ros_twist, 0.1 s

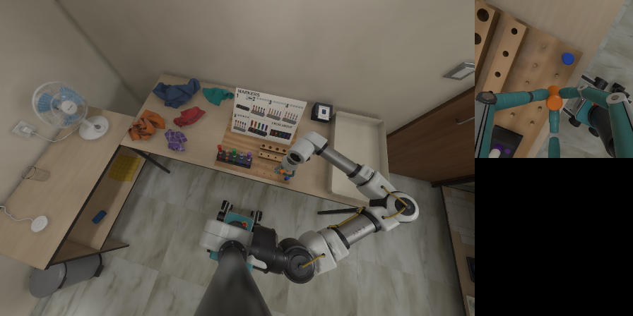R 432 -156 121, 0 0 -100, -100 3 0, 16, tips 0 -14 198, 13 7 198, -13 8 199. Base. Camera 115 8 998, 34 11 -93, 29 -96 -1

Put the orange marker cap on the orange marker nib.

twist: {linear: {x: 0.010, y: 0.167, z: 0.167}, angular: {x: 0.01, y: -0.02, z: 0.03}}
gripper: {position: 0.001}
thumb: {thumb_x: 0.000, thumb_y: 0.000, thumb_z: 0.000}
index: {index_x: 0.002, index_y: 0.007, index_z: 0.009}
middle: {middle_x: -0.009, middle_y: 0.006, middle_z: 0.009}
cmd_vel: {linear: {x: 0.000, y: 0.000}, angular: {z: 0.00}}
